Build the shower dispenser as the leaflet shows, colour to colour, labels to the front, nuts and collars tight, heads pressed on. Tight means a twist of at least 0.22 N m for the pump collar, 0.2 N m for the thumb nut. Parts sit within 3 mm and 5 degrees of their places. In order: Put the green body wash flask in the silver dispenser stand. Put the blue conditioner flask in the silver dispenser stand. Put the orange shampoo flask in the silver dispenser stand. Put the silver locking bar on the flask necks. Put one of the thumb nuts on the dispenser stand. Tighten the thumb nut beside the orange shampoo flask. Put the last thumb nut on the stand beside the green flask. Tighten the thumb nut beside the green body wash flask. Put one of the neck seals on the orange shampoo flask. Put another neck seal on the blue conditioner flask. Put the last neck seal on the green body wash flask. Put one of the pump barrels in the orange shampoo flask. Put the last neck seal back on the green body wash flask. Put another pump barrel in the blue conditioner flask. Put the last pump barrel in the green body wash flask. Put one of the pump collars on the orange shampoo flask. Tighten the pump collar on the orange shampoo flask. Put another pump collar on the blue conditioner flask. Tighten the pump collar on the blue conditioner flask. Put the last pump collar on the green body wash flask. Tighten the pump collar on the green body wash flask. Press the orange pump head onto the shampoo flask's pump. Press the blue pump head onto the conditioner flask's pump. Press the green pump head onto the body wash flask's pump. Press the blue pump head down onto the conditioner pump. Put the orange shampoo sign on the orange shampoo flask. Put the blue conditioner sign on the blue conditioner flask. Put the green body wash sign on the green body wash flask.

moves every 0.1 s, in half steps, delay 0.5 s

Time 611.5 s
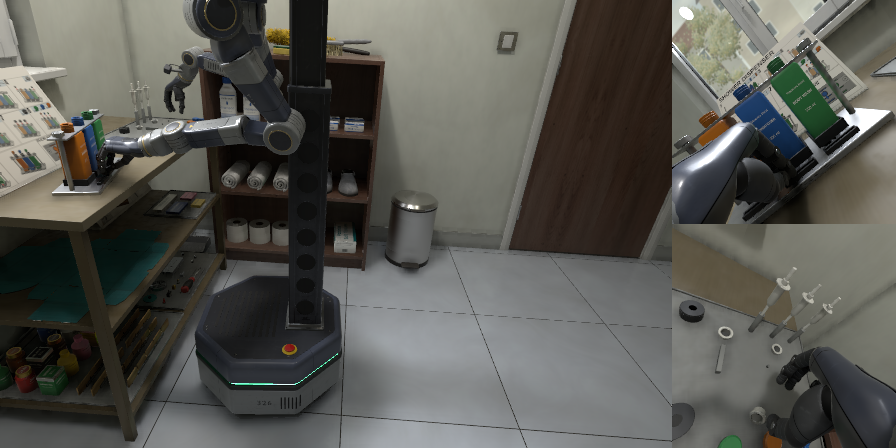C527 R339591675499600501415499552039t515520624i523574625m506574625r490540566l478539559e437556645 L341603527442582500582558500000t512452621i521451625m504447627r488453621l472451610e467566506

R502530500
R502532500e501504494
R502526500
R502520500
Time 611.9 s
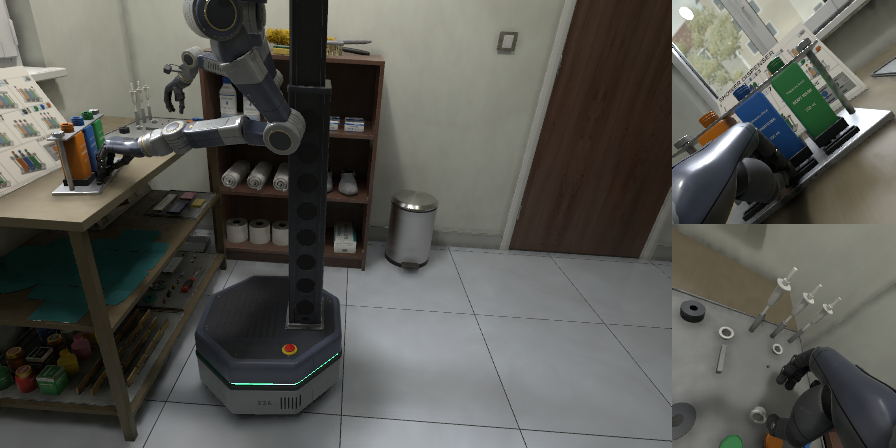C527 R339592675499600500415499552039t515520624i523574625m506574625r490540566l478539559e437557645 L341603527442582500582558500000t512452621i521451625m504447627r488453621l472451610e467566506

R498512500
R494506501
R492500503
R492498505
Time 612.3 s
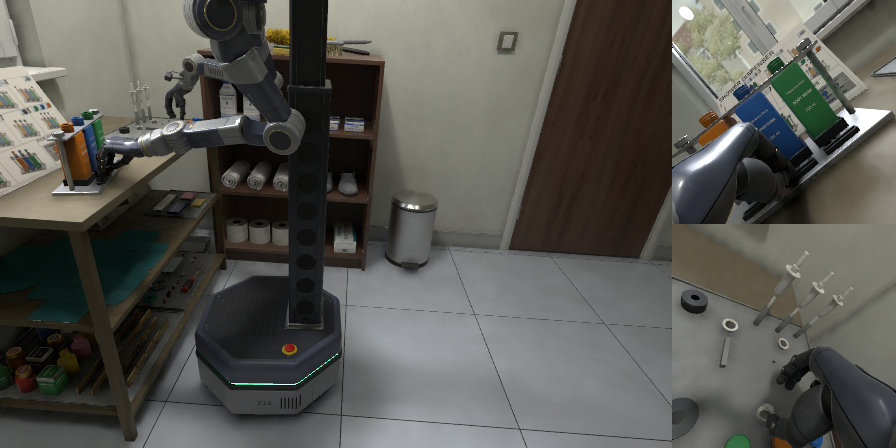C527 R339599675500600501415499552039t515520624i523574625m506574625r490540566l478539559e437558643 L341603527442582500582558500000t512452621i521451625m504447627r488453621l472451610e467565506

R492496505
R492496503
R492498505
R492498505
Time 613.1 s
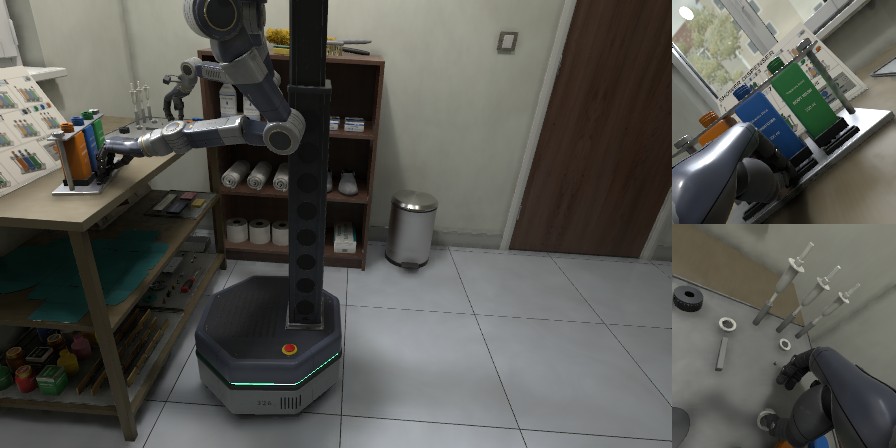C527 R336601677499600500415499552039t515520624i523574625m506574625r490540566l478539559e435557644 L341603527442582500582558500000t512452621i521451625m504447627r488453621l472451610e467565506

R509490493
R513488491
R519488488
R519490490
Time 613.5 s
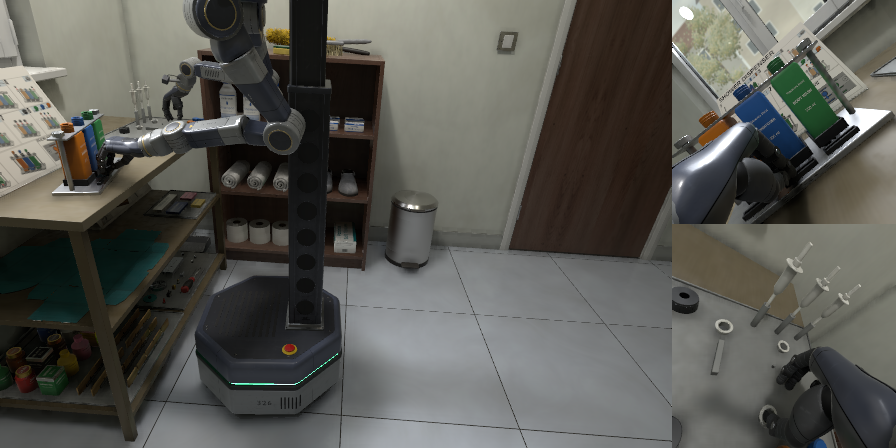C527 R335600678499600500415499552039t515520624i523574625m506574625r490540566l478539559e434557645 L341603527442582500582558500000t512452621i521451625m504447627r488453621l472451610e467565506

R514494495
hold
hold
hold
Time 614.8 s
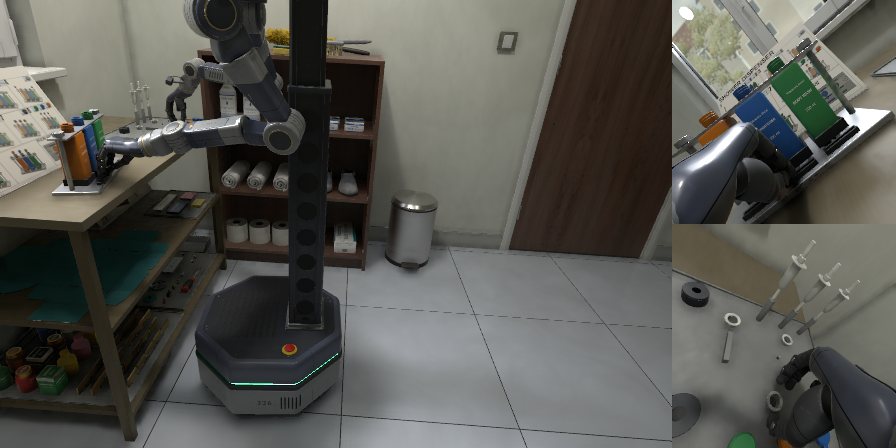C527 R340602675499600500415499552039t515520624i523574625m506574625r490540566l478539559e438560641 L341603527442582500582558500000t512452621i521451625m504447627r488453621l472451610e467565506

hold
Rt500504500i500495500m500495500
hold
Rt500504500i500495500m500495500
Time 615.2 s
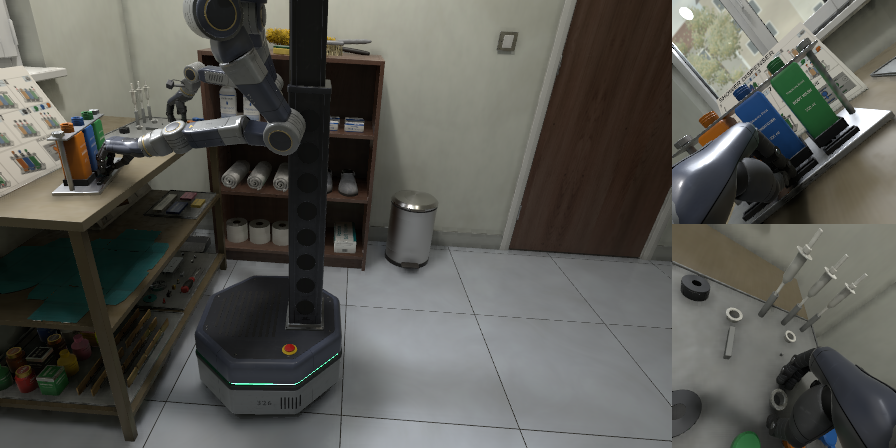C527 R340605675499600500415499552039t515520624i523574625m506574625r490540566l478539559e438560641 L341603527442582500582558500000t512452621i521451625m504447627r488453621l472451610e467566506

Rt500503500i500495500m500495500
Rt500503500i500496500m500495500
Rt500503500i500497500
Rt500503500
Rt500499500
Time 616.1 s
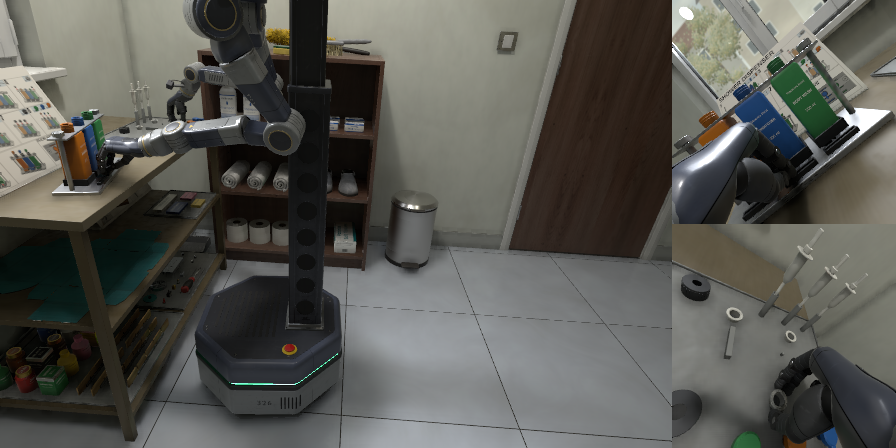C527 R340605675499600500415499552023t515526624i523565625m506565625r490540566l478539559e438560641 L341603527442582500582558500000t512452621i521451625m504447627r488453621l472451610e467566506

hold
hold
Rt500504499i500498499m500497499
R502490498
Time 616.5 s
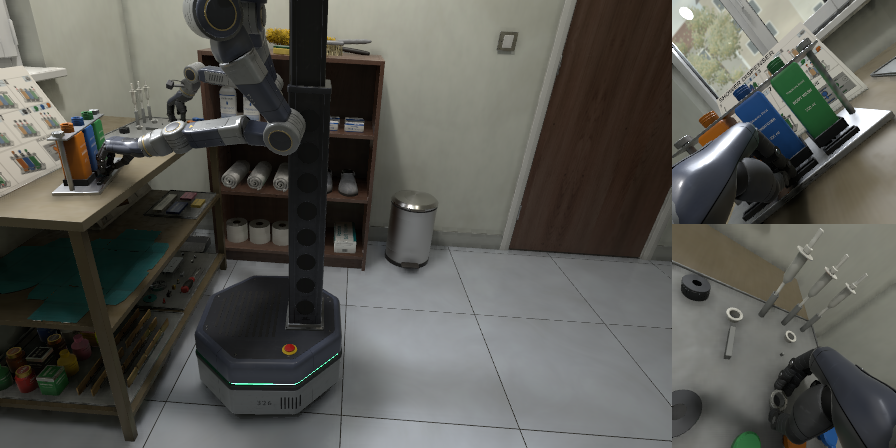C527 R340605675499600500415499552022t515527624i524564625m506564625r490541564l479539558e438560641 L341603527442582500582558500000t512452621i521451625m504447627r488453621l472451610e467566506

R502476498
R501458490500498500500
R499444474500494498500
R499440452500486498500
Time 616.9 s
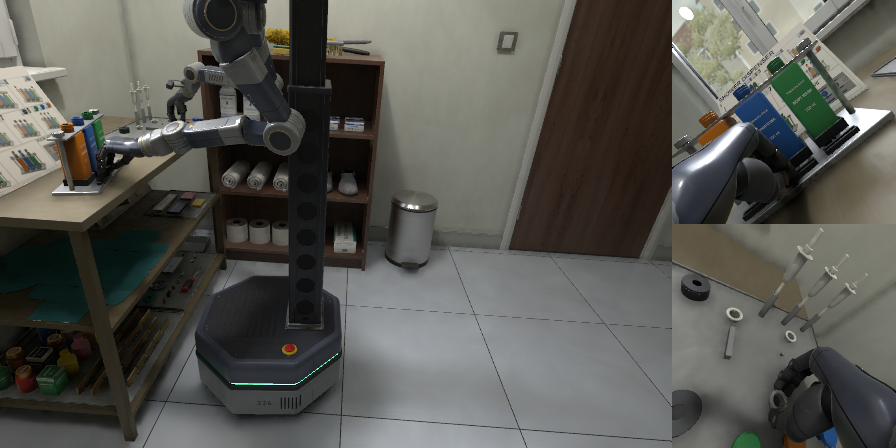C527 R340605675499600501415499552022t515527624i524563625m506563625r490540562l478539556e438560641 L341603527442582500582558500000t512452621i521451625m504447627r488453621l472451610e467566506

R498444426500474500500e507490509
R496452408500468500500e507492507
R495462398500466500500e501496506
R495468396498466500500e494498505
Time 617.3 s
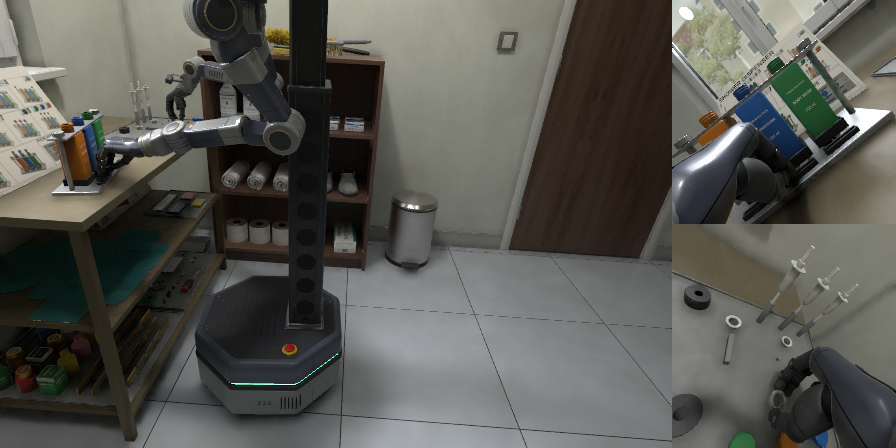C527 R339596673500600501414500550021t515527624i524563625m506563625r490540562l478539556e438558643 L341603527442582500582558500000t512452621i521451625m504447627r488453621l472451610e467566506

R495472396498466500500e488496505
R493474394500464498500
R491474394500466498500
R491474392500466500500
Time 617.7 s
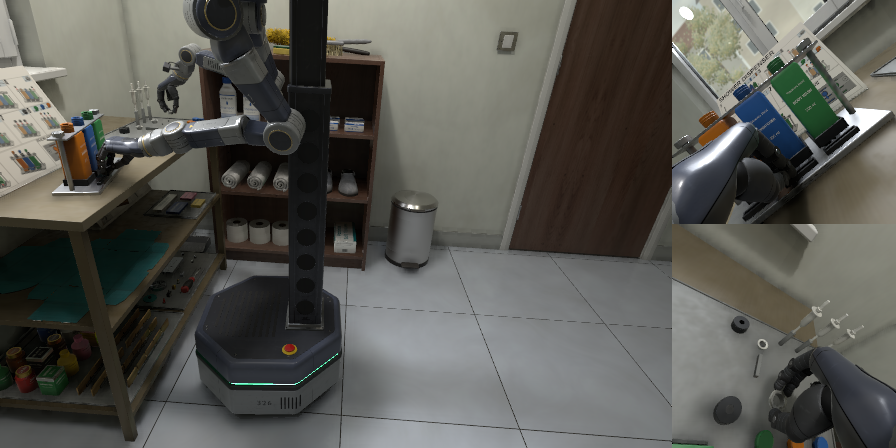C527 R338586654500600501405499530021t515527624i524563625m506563625r490540562l478539556e439557644 L341603527442582500582558500000t512452621i521451625m504447627r488453621l472451610e467566506

R493472392498466500500e459490512
R495472392498466500500e451486515
R495474392500466500500
R495476392500466500500
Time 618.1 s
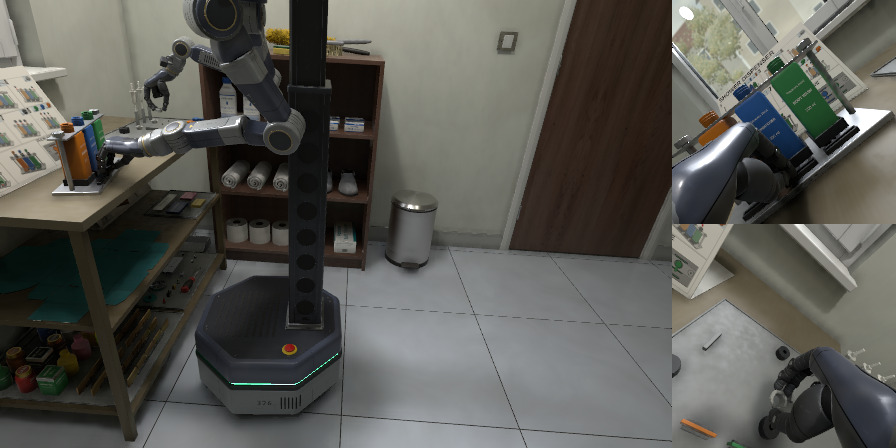C527 R337580631500600501400500504021t515527624i524563625m506563625r490540562l478539556e434556646 L341603527442582500582558500000t512452621i521451625m504447627r488453621l472451610e467566506

R495474394498466500500
R497472394498466500500e427480498
R499474392500466500500e421474494
R497474392500466500500e416476485
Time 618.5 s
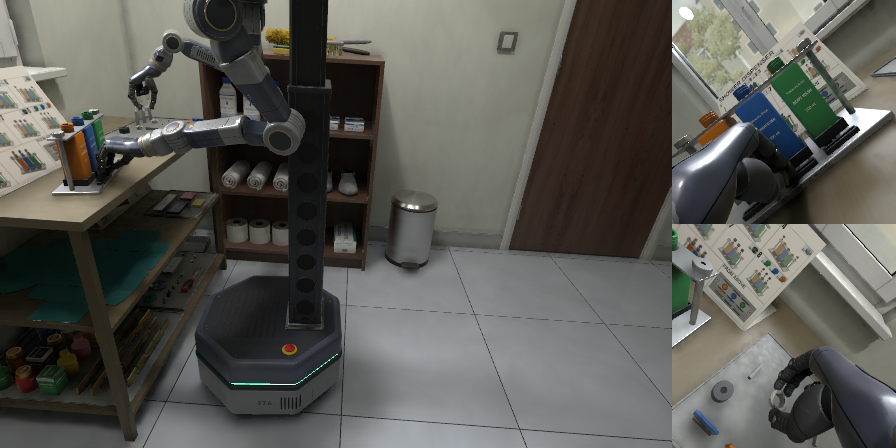C527 R335575607500600501402500478021t515527624i524563625m506563625r490540562l478539556e423554648 L341603527442582500582558500000t512452621i521451625m504447627r488453621l472451610e467566506

R495472394498466500500e415476477
R495472396498466500500t501504499e416472469
R493470394500466502500e415468461
R491470394500466502500e417466452
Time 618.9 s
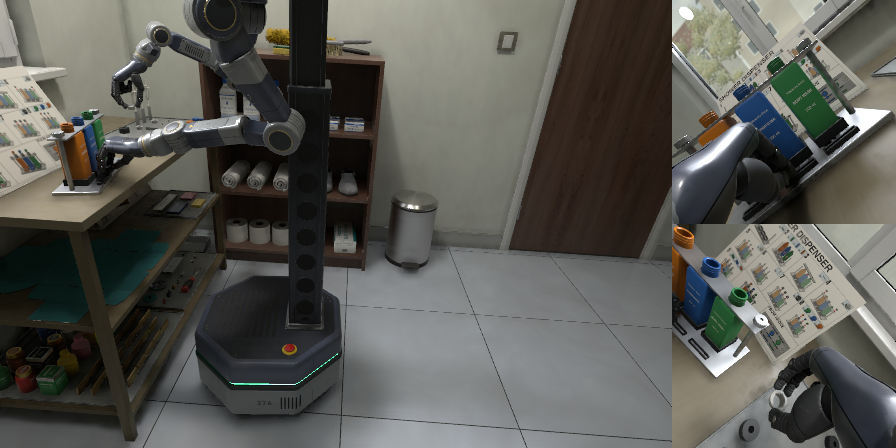C527 R334569584500600501412501453021t515527624i524563625m506563625r490540562l478539556e406549647 L341603527442582500582558500000t512452621i521451625m504447627r488453621l472451610e467565506

R493472394498466500500e424466444
R493474394498466500500e429466437
R493476392498466500500e434466430
R493476392498466500500e442466424
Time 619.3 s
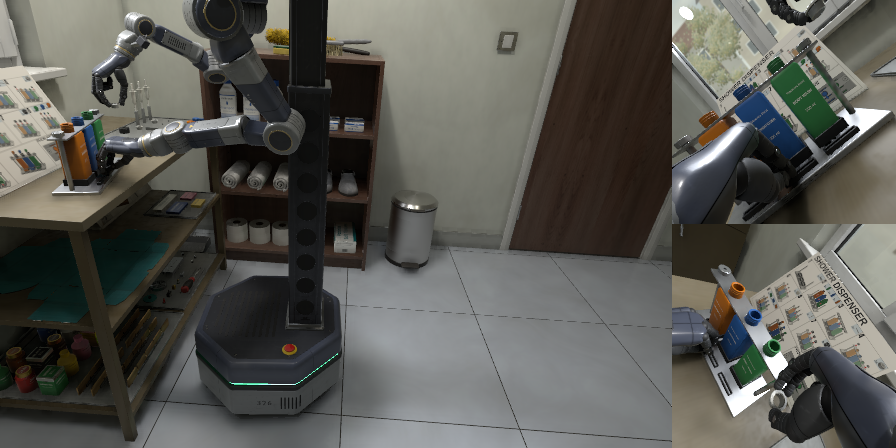C527 R332563561500600501427501432021t515527624i524563625m506563625r490540562l478539556e386543640 L341603527442582500582558500000t512452621i521451625m504447627r488453621l472451610e467565506

R493476396500466502500e449466421
R494480404500468502500e460470424
R495488416498470500500e470476429
R499500436498476500500
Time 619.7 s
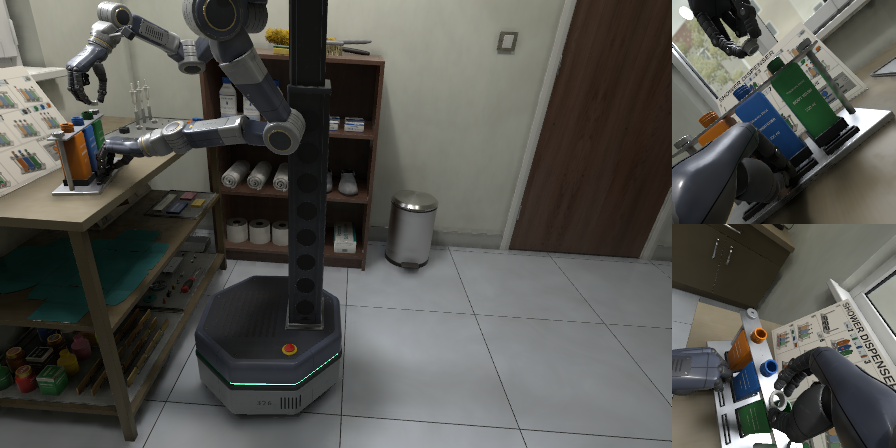C527 R330557537501600501447501415021t515527624i524563625m506563625r490540562l478539556e370535626 L341603527442582500582558500000t512452621i521451625m504447627r488453621l472451610e467566507

R502514460498488500500
R502516480498496500500
hold
hold
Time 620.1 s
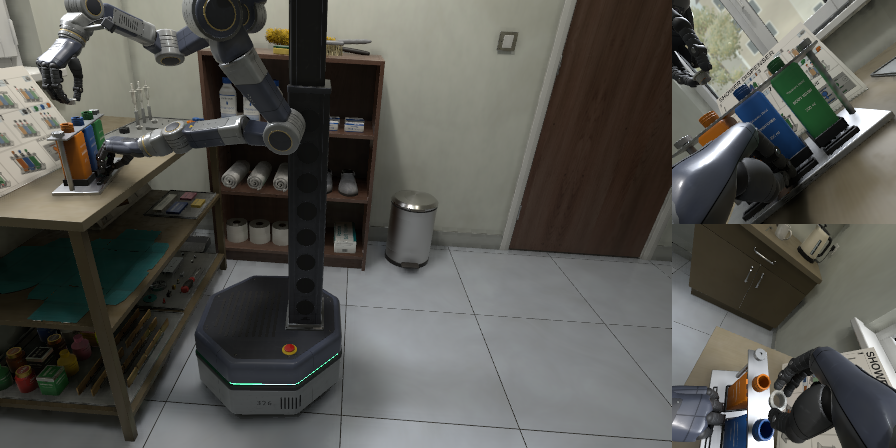C527 R329553516500600501470501405021t515527624i524563625m506563625r490540562l478539556e360527609 L341603527442582501582558500000t512452621i521451625m504447627r488453621l472451610e467565507

R502500500500500502500
hold
hold
hold
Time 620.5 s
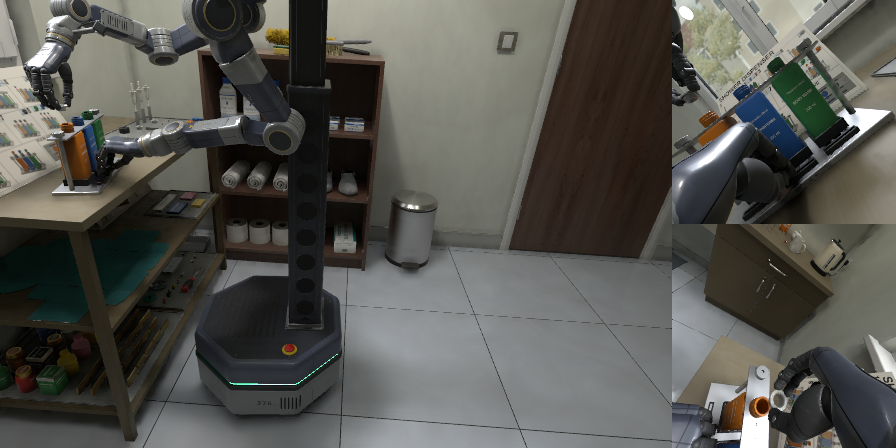C527 R329556510500600500476500403021t515527624i524563625m506563625r490540562l478539556e360528604 L341603527442582501582558500000t512452621i521451625m504447627r488453621l472451610e467565507

hold
R502500502
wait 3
R504516500502500500500
R504534502
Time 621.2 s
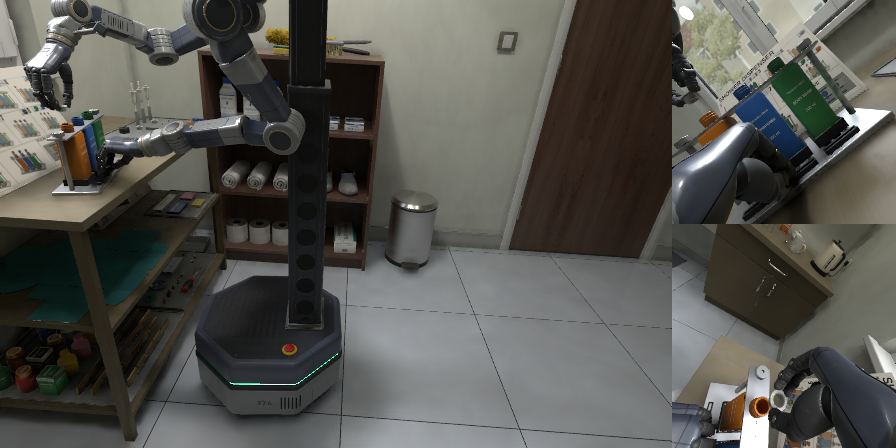C527 R329556510500600500476500403021t515527624i524563625m506563625r490540562l478539556e360528604 L341603527442582501582558500000t512452621i521451625m504447627r488453621l472451610e467565507

R504534500502500502500
R502526500
R504514500
hold
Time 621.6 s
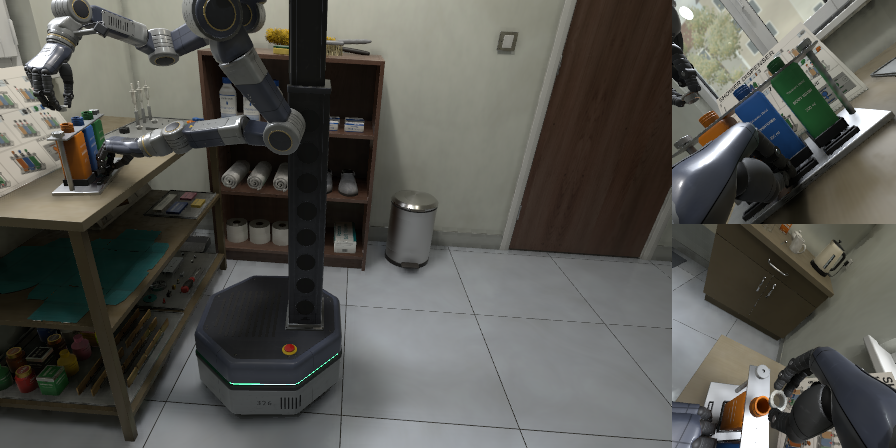C527 R329556510500600500476500403021t515527624i524563625m506563625r490540562l478539556e360528604 L341603527442582501582558500000t512452621i521451625m504447627r488453621l472451610e467565507

hold
R502502500
R502506500
R502508500
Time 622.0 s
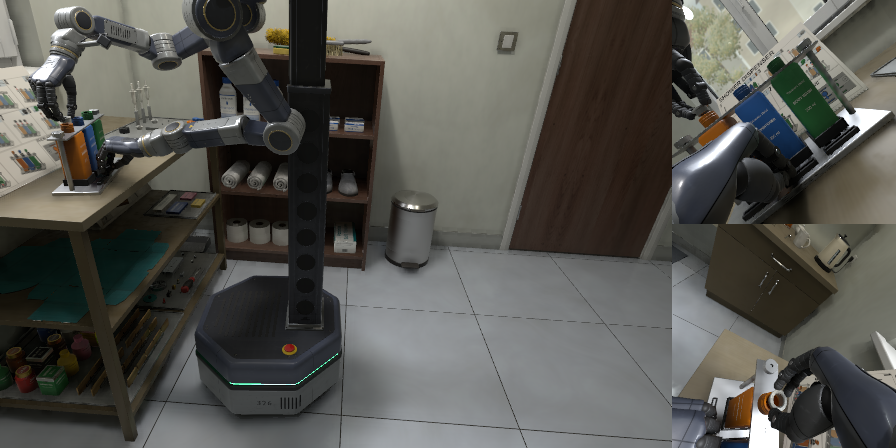C527 R329564510499600502476502403021t515527624i524563625m506563625r490540562l478539556e361532604 L341603527442582501582558500000t512452621i521451625m504447627r488453621l472451610e467565507

R502508500
R502508500
R502506500
R502504500
hold
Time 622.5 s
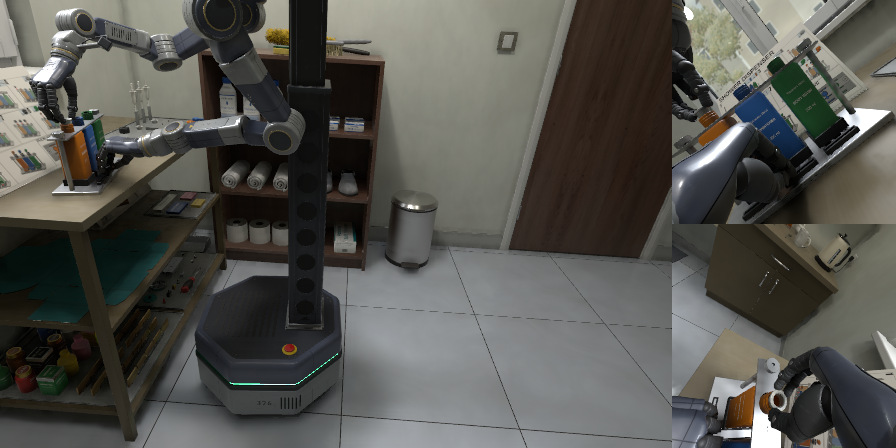C527 R329564510499600502476501403021t515527624i524563625m506563625r490540562l478539556e362532604 L341603527442582501582558500000t512452621i521451625m504447627r488453621l472451610e467565507

hold
hold
Rt500502500i500499500m500499500
Rt500499500i500500501m500499500
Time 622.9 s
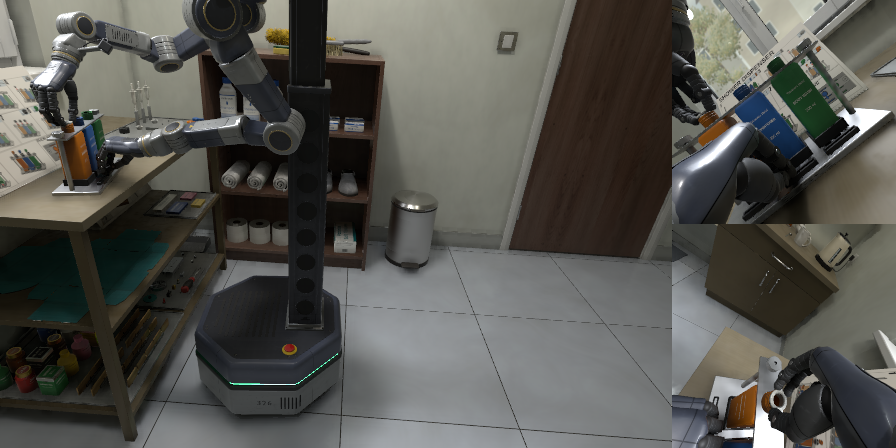C527 R329566510499600502476501403021t515527624i524563625m506563625r490540562l478539556e362533604 L341603527442582501582558500000t512452621i521451625m504447627r488453621l472451610e467565507

Rt500498500i500502500m500502500
Rt500497500i500503500m500503500
R500500500t500496500i500504500m500505500
Rt500494500i500508500m500509500r500500501l500500501
Rt500496500m500508500r500500502l500500502
Ri500505500
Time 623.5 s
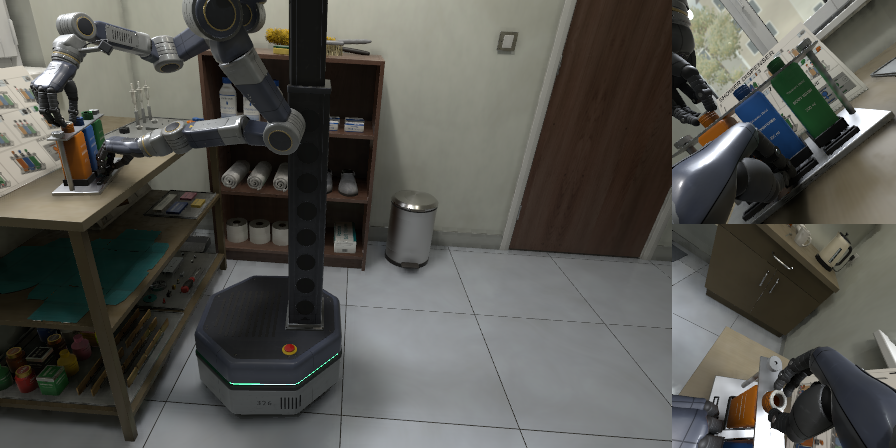C527 R329566510499600502476501403022t515526624i524564626m506563625r490540562l478539556e362533604 L341603527442582501582558500000t512452621i521451625m504447627r488453621l472451610e467565507

Rr500500502
Rr500500502l501500501
R502488500
R502468502i500501500l501500501e490478501
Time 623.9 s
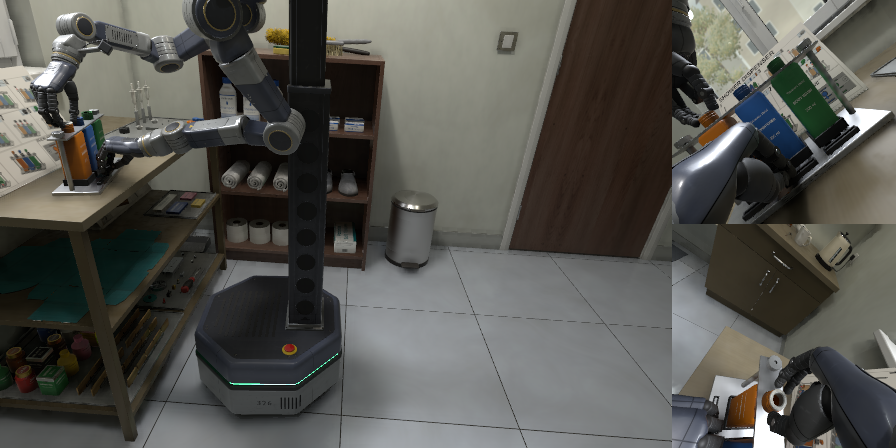C527 R329566510499600502476501403034t515521624i524570625m507570625r490540562l478539557e362533604 L341603527442582501582558500000t512452621i521451625m504447627r488453621l472451610e467565507

R501448512500502500500l500500501
R495436529500506500500
R492442553500514500500
R488462578500526500500
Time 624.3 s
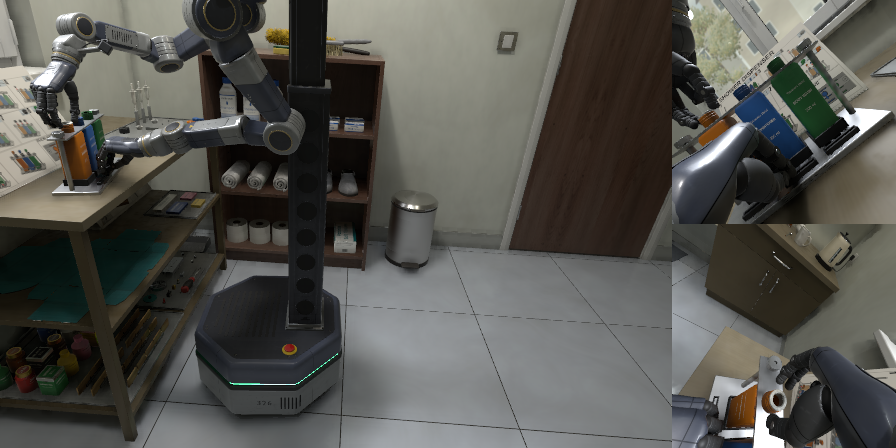C527 R329566510499600502476502403038t515520624i524573625m507574625r490540565l479539559e362533604 L341603527442582501582558500000t512452621i521451625m504447627r488453621l472451610e467565507

R484486596500534500500e524506572
R487506602500536500500e534514577
R491518602500536498500e542524574
R491524602500536498500
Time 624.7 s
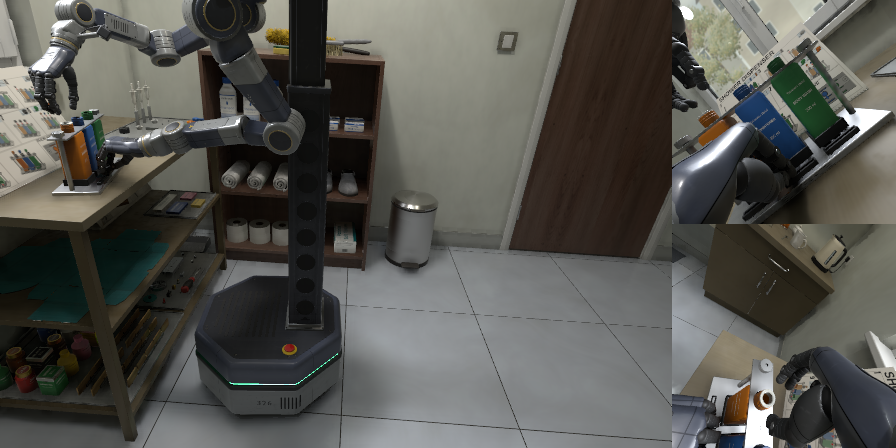C527 R328555515499600502473501404039t515520624i524574625m507574625r490540566l479539560e361528609 L341603527442582501582558500000t512452621i521451625m504447627r488453621l472451610e467565507

R491528602502536500500
R488528600502536500500
R486530600500536500500e557526548
R486532600500536500500e559524544
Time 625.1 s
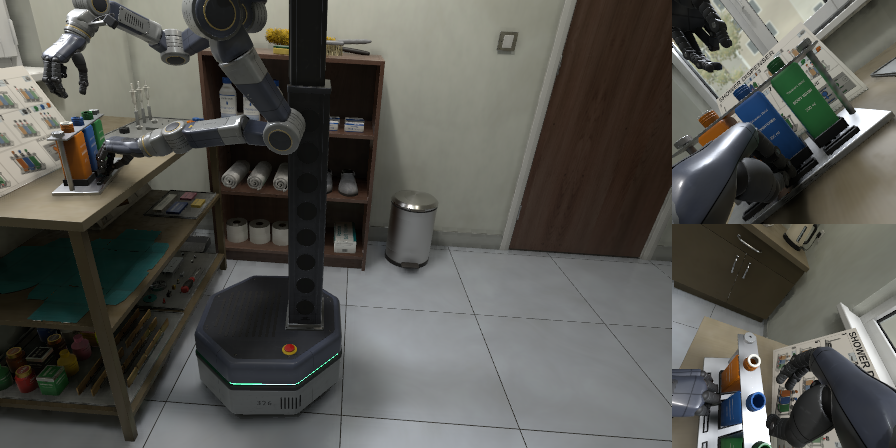C527 R325553536499600501449501414039t515520624i524574625m507574625r490540566l479539560e368531626 L341603527442582500582558500000t512452621i521451625m504447627r488453621l472451610e467565507

R488530598502536500500e558524536
R488528596502538500500e555522528
R486526596500538500500e553522523
R484526596500536500500e550520519
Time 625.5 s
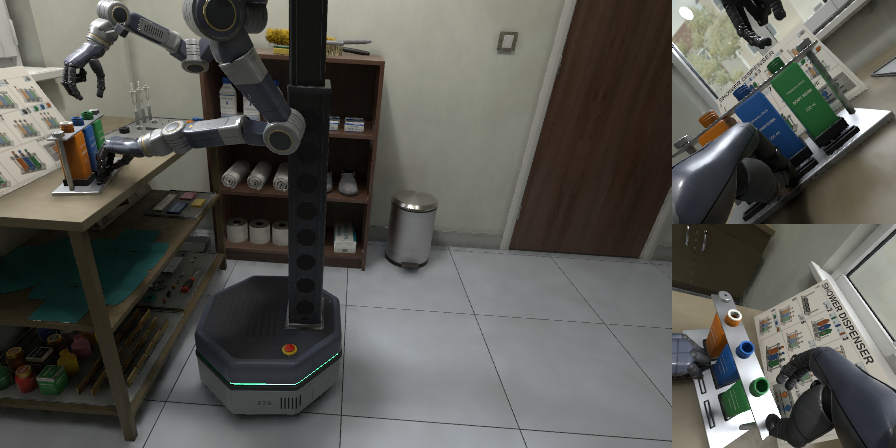C527 R322559559500600501427501431039t515520624i524574625m507574625r490540566l479539560e381538638 L341603527442582500582558500000t512452621i521451625m504447627r488453621l472451610e467566507

R484528598502536500500e546518513
R484530598502536500500e543516510
R484530598500536500500e539514508
R486528598500538502500e533514505
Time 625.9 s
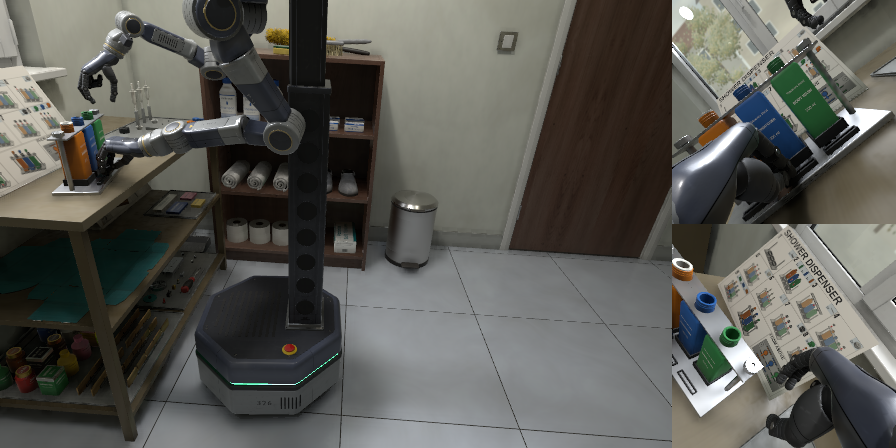C527 R319566581500600501411501455039t515520624i524574625m507574625r490540566l479539560e394544645 L341603527442582500582558500000t512452621i521452625m504447627r488453621l472451610e467565507

R486528598502538502500e528512503
R486528596502536500500e520508502
R486526594500536500500e514506501
R486526594500538502500e510504501
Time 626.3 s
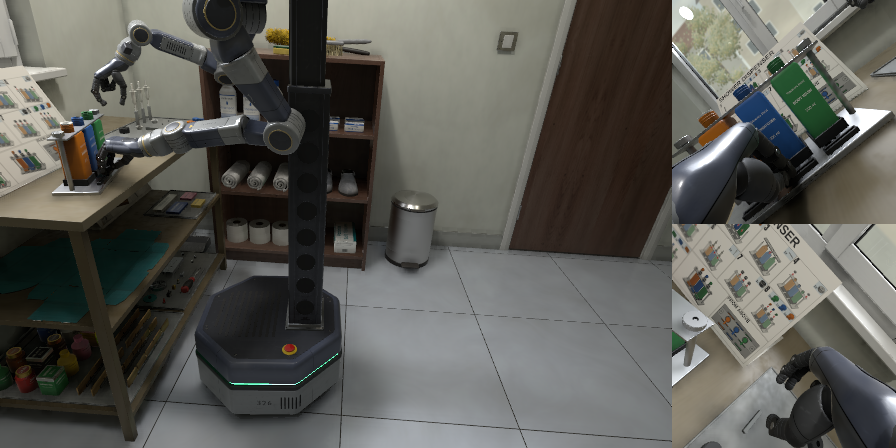C527 R315572603501600500402501481039t515520624i524574625m507574625r490540566l479539560e404548648 L341603527442582500582558500000t512452621i521452625m504447627r488453621l472451610e467565507

R486526596502538502500
R488526596502536500500
R487524588500536502500
R490520575502538502500
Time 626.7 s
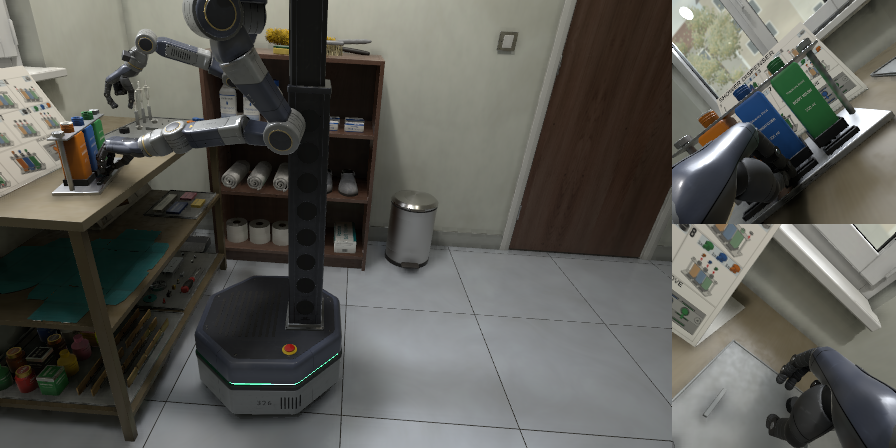C527 R312579625501600500400501509039t515520624i524574625m507574625r490540566l479539560e409550648 L341603527442582500582558500000t512452621i521452625m504447627r488453621l472451610e467566507

R494516559502534500500e488494499
R494512543502526500500e488492501
R497506526502542502500e479498492
R501502510500574502500e456500479
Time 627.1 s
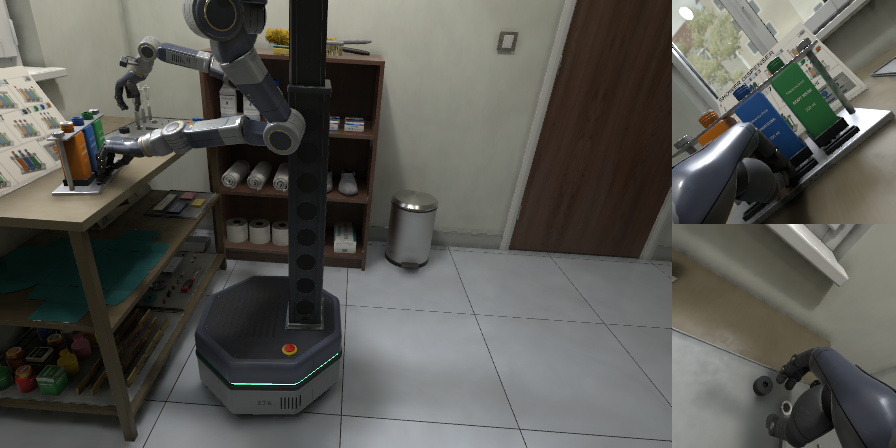C527 R309585647501600500407501537039t515520624i524574625m507574625r490540566l479539560e409550648 L341603527442582500582558500000t512452621i521452625m504447627r488453621l472451610e467566507

R502500500500594500500e432494469
R502498500502602500500
R500498498502604500500
R500498496500604500500e404458452
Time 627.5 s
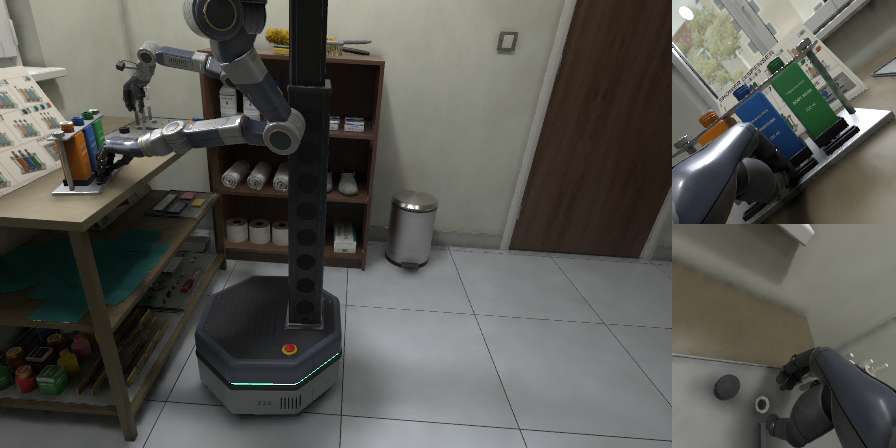C527 R307589659501600500420500560039t515520624i524574625m507574625r490540566l479539560e405549647 L341603527442582500582558500000t512452621i521452625m504447627r488453621l472451610e467565507

R501498494500580500500
R501496494502536500500
R504496496500508500500
hold
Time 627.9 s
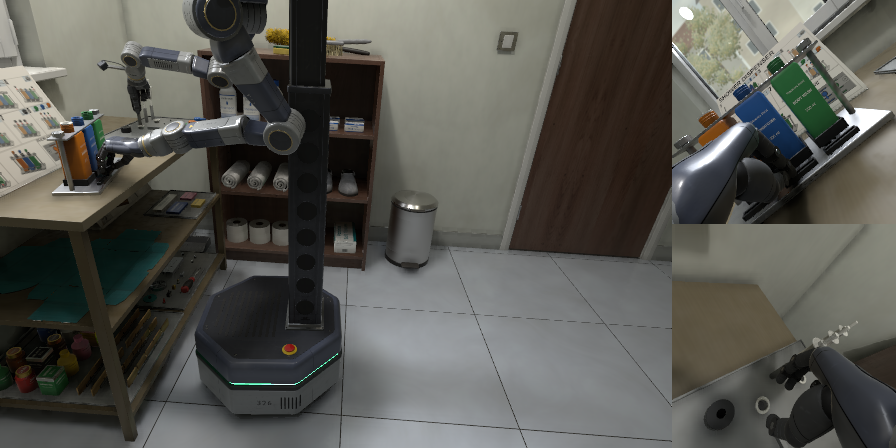C527 R307589660500600500478500598039t515520624i524574625m507574625r490540566l479539560e389546639 L341603527442582500582558500000t512452621i521452625m504447627r488453621l472451610e467565507

hold
hold
R500520504
R501540510
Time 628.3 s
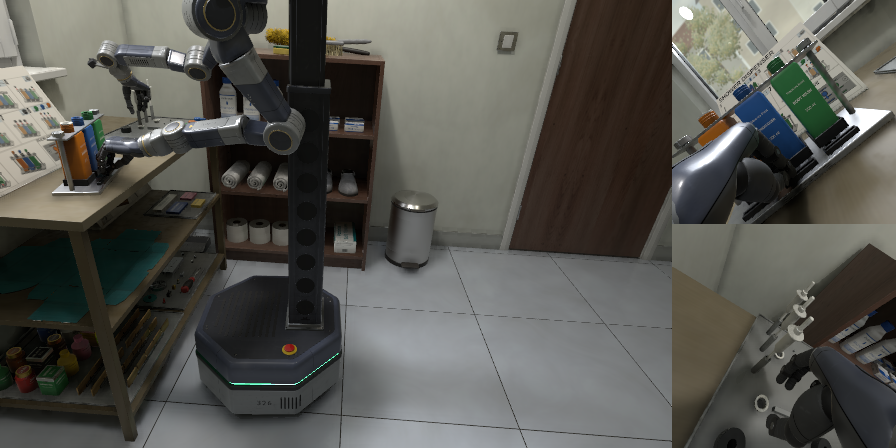C527 R307589659500600501524499597039t515520624i524574625m507574625r490540566l479539560e379542634 L341603527442582500582558500000t512452621i521452625m504447627r488453621l472451610e467565507

R503550508
R504548504
R502538500
R502526498
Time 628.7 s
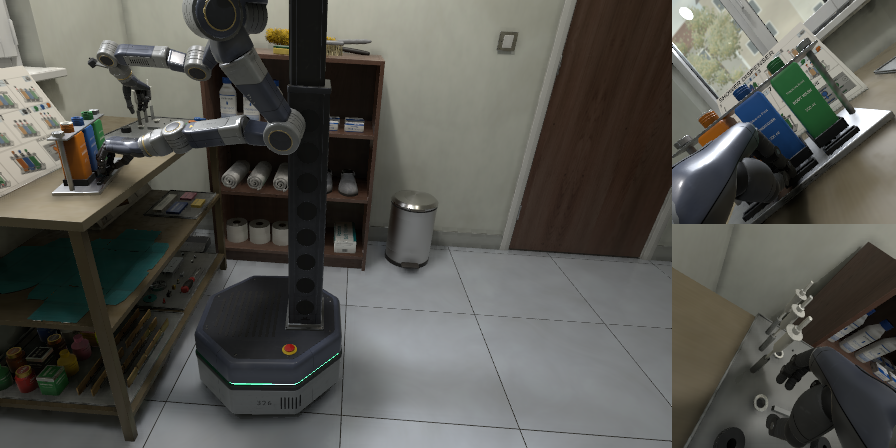C527 R307590660500600500524500597039t515520624i524574625m507574625r490540566l479539560e379542633 L341603527442582500582558500000t512452621i521452625m504447627r488453621l472451610e467566507

R502518498
R502514500
R502508500
hold
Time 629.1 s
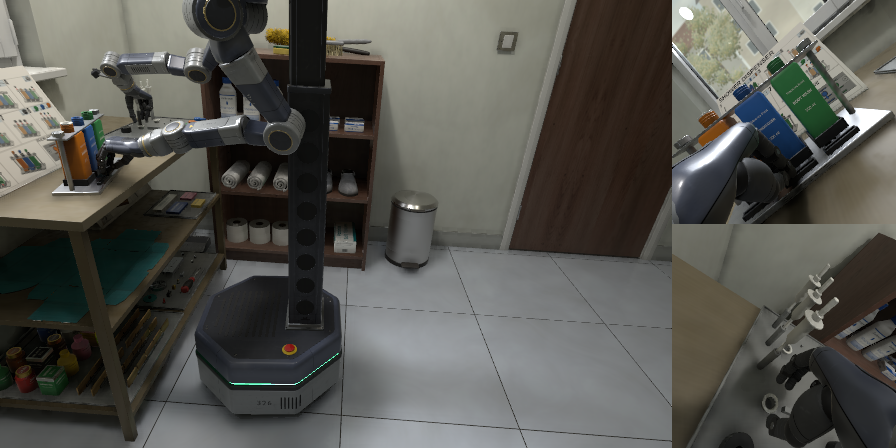C527 R307601661500600500524500597039t515520624i524574625m507574625r490540566l479539560e379544631 L341603527442582500582558500000t512452621i521452625m504447627r488453621l472451610e467566507

hold
hold
hold
hold
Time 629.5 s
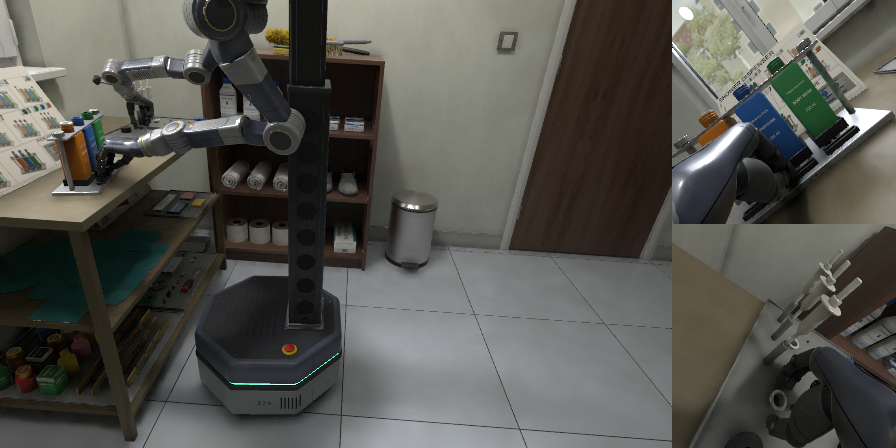C527 R307605661500600500524500597039t515520624i524574625m507574625r490540566l479539560e379545630 L341603527442582500582558500000t512452621i521452625m504447627r488453621l472451610e467566507

R502496496
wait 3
Rt500504500i500495500m500495500
hold
Rt500504500i500495500m500495500
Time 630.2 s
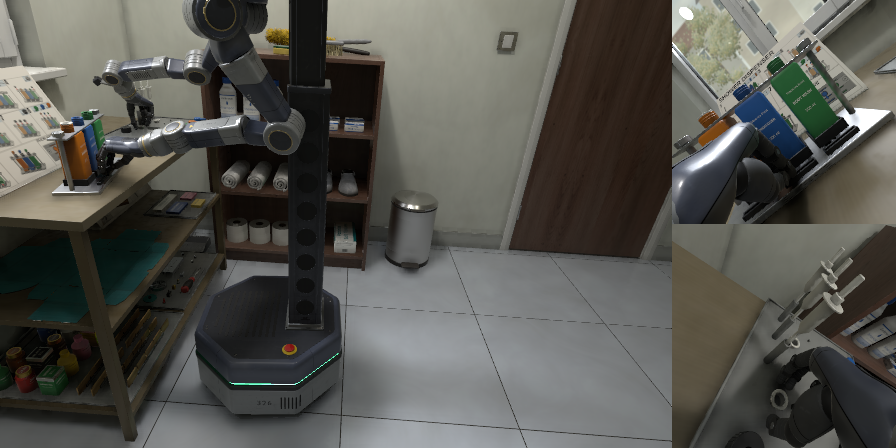C527 R307605661500600500524500597039t515520624i524574625m507574625r490540566l479539560e379545630 L341603527442582500582558500000t512452621i521452625m504447627r488453621l472451610e467566507

Rt500504500i500495500m500495500
Ri500495500m500495500
Rt500503500
Rt500503500
Ri499498499m500498499l500500499
Rr500500498l500500498
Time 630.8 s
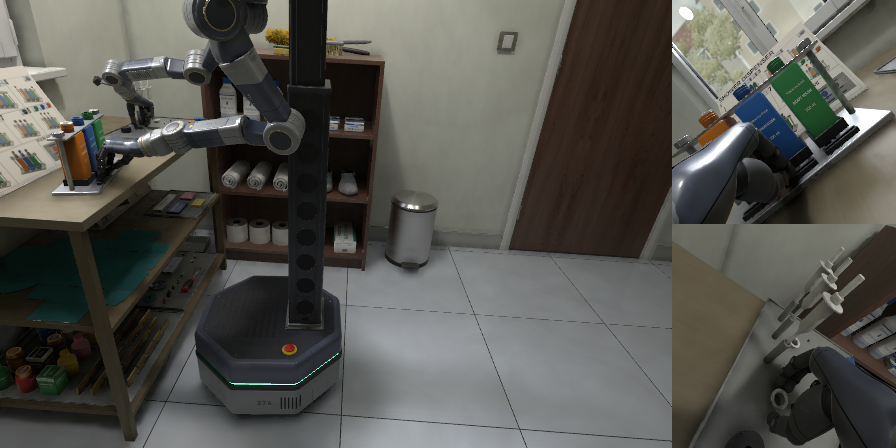C527 R307605661500600500524500597030t515524624i524569625m506569625r490540566l479539560e379545630 L341603527442582500582558500000t512452621i521452625m504447627r488453621l472451610e467566507

Rt500503499i500497499m500497499r500500497l500500497
Ri500498500m500498500
Rr500501498
Rl500500499
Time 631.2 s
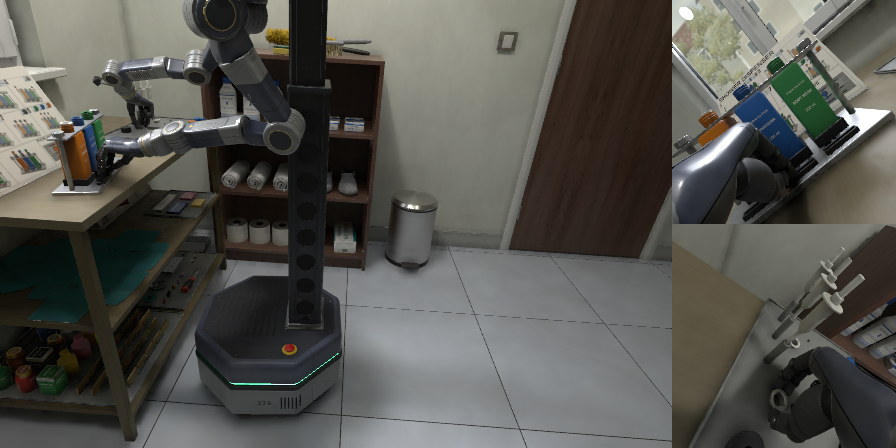C527 R307605661500600500524500597023t515527624i524565625m506565625r490540566l479539560e379545630 L341603527442582500582558500000t512452621i521452625m504447627r488453621l472451610e467566507

R502490498
R502476498
R503460490500498500500
R504448479500494500500
